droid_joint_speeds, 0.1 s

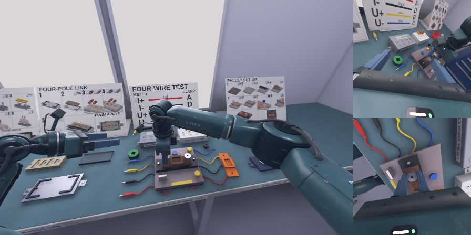R joints 88 -8 -88 68 -93 92 -27, 447 117 69, 0 -1 -100, 98 22 0, 25. L joints -10 43 34 130 -94 69 -5, 415 311 165, 72 -56 -40, -48 -83 28, 110. Torso joints 247. Base. Camera 118 15 459, 85 14 -51, 17 -99 0

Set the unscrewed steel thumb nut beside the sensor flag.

[0.02, 0.02, -0.03, 0.05, 0.04, -0.03, -2.15, 1.00, 0.00, 0.00, 0.00, 0.01, 0.00, 0.00, 0.00, 0.00, 0.000, 0.000, 0.000, 0.00]
